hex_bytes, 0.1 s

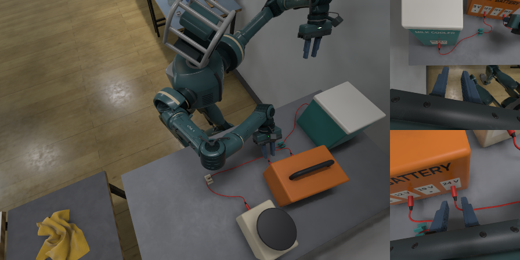R 278 836 322, 19 80 -57, -95 0 -31, 26. L 451 605 679, 8 91 -41, -98 0 -20, 26. Base. Camera 1745, -6 88 48, 100 6 0

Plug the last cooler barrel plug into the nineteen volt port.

81580F6F1806739802C42800800800800800800C45800800800
